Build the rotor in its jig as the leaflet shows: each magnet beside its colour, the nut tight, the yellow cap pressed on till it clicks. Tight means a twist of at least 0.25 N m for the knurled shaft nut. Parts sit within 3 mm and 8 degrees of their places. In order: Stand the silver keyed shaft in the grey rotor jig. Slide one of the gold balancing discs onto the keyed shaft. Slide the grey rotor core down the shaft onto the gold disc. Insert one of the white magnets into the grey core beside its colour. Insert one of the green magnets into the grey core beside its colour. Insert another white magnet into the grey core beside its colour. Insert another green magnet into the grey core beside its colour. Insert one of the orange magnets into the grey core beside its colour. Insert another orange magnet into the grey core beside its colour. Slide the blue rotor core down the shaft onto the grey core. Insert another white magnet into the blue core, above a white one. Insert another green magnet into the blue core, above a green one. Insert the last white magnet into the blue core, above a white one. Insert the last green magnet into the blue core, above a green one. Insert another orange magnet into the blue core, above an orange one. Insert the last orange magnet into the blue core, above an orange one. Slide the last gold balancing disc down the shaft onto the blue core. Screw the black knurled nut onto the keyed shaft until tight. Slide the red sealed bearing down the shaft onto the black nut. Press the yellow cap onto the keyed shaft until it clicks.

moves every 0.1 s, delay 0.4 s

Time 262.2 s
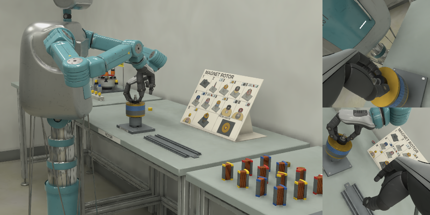C511 R485579745500600500563500578029t515516624i515577626m507543574e424549674 L471597798500600501600500495026t521474624i521435624m503432625e467544855

L500499495t495485495i500509497m501508497
L500498495t499499500i500501500m500501500
Lt500501500i500499500m499499500
L499497495t499502500i499499500m499499500
Lt498502500i499499500m500498500
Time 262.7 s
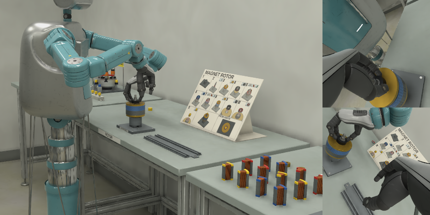C511 R485579745500600500563500578029t515516624i515577626m507543574e424549674 L471597799500600501599500490024t519473623i521437624m504431625e467544854

Lt498502500i499499500m500498500
Lt497507500i500491500m500493500
Lt495509500i500487500m500493500
Lt494509500i500488500m501495500
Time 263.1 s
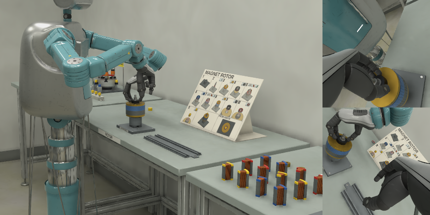C511 R485579745500600500563500578029t515516624i515577626m507543574e424549674 L471596798500600501599500489030t521476624i522434625m503429625e467544854

Lt497503500i500495500
L500500500500498500500i499500500
L500501499500486500500i500502500
L500501499500472500500i500501500e501503523
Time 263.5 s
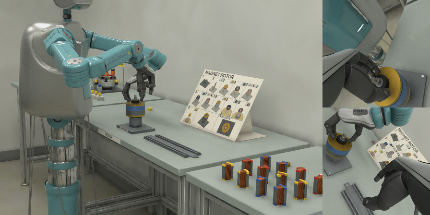C511 R485580744500600500563500578029t515516624i515577626m507543574e424549674 L471596797500600500599500489046t517484624i522423625m503423626e467544854

L500501499500465500500
L499500500500464500500
L499500499500464500500
L500500499500464500500e495503534
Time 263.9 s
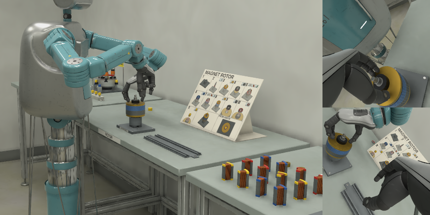C511 R485580744500600500563500578029t515516624i515577626m507543574e424549674 L471596797500600501600500509049t515485624i521422625m504422626e467544858

L500500499499464500500
L500500500499464500500
L500500500499464501500
L500500499500465501500e493495527
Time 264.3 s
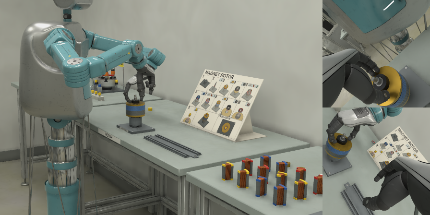C511 R485579744500600500563500578029t515516624i515577626m507543574e424549674 L471596796500600501585499553049t515485624i521422625m504422626e466546868

L500500499500465500500
L500499499500467500500
L500499500499479500500
L500500500499492500500
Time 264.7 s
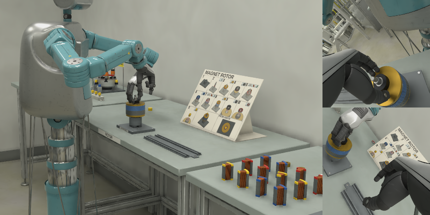C511 R485579745500600500563500578029t515516624i515577626m507543574e424549674 L471596796500600501547500588049t515485624i521422625m504422626e463547882

hold
hold
hold
L500501500t500495500i500505500m500506499
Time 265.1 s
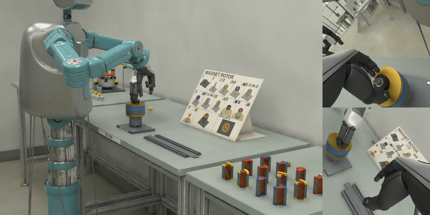C511 R485579745500600500563500578029t515516624i515577626m507543574e424549674 L471596796500600500512500599049t515485624i521422625m504422626e462544889

hold
L500501500m500505500
Lt500496500i500504500m500504500
Li500504500m500504500
Lt500501500i500504500m500505500
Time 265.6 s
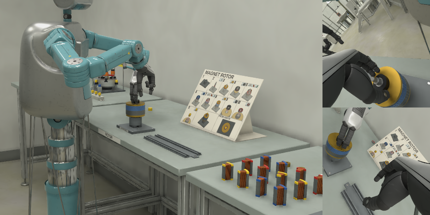C511 R485579745500600500563500578029t515516624i515577626m507543574e424549674 L471596796500600500511500599044t515483624i521424625m504425625e461545889

Li500504500m500504500
Li500504500m500504500
Li500504500m500499500
Li500502500m500499500
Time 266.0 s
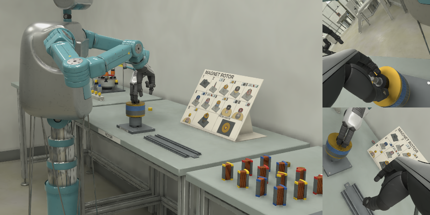C511 R485579745500600500563500578029t515516624i515577626m507543574e424549674 L471597796500600500511500599036t515480624i521429625m504430625e461545889

Lt501487498i500507498m500504498
Lt502475494i499514495m500509497
Lt501478496i499513496m500508498
Lt501479495i499513496
Lt502478495i499514496m500507498
L500500500500504500500
L500500500500511500500m501508497
L500500500500516500500t501478494i500515495
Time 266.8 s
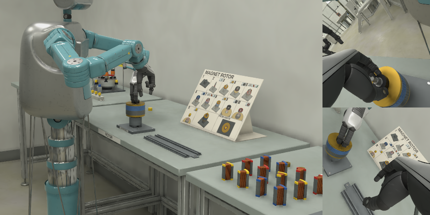C511 R485579745500600500563500578029t515516624i515577626m507543574e424549674 L471597796500600500511500599030t515479624i521434625m504433625e461545889

L500500500500518500500t500476493i500516494
L499500500500519500500t498473492i500519494m501509497
L498500501500520501500t496470490i499521492m500509496
L498500501500517501500t494469489i499522492m501510496
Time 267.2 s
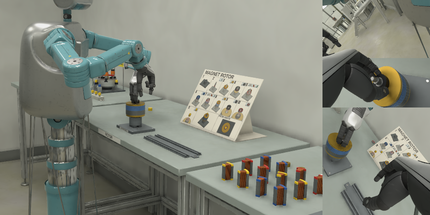C511 R485580744500600500563500578029t515516624i515577626m507543574e424549674 L471597796500600500521500598030t518478624i521433625m504434625e462545889

L500500500500512500500m501510496
L500500500500508500500t493470489
L500500500500507500500
L500500500500500500500t490470489
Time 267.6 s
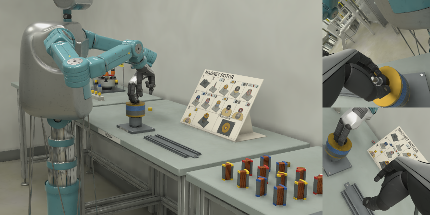C511 R485579744500600500563500578029t515516624i515577626m507543574e424549674 L471597796499600500546500589028t522477624i521434625m503435625e463546884

hold
Lt488470489
hold
hold
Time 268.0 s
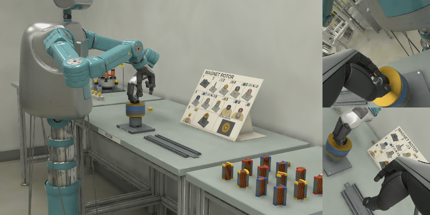C511 R485580744500600500563500578029t515516624i515577626m507543574e424549674 L471597796499600500553500585028t523477624i520434625m504435625e463547882

L500499500t489474492i500518494m501509497
L500498500500501500500t494489498i500508498m501504499
Lt500501500i500499500m500499500
hold
Lt500501500i500498500m500498500
Lt499502500i500498500m500498500
L500499500t499504500i500496500m500495500
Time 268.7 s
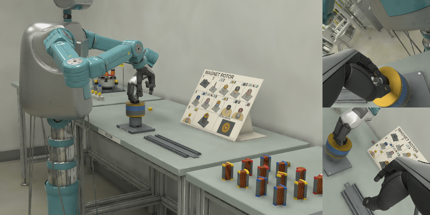C511 R485580744500600500563500578029t515516624i515577626m507543574e424549674 L471596796499600500552500586030t523478624i520433625m504434625e463547882

Lt495508500i500491500m500490500
Lt494505500i501493500
Lt494502500i501495500
Lt496501500i501497500m501496500
Lt498507500i500492500m501492500
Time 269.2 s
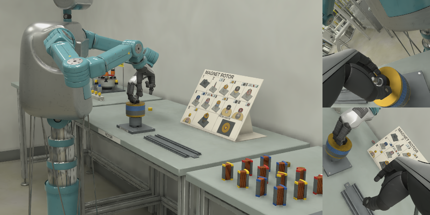C511 R485579744500600500563500578029t515516624i515577626m507543574e424549674 L471596796500600500552500585036t523481624i520430625m504430625e463547882

Lt499512500i500487500m500487500
Lt499516500i500483500m500484500
Lt500515501i500482500m500483500
Lt500516499m500484500
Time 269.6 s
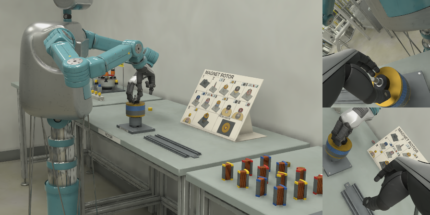C511 R485580744500600500563500578029t515516624i515577626m507543574e424549674 L471596796500600500553500585049t516485624i521422625m504421625e463547882

Li500493499
Li500496499
hold
hold
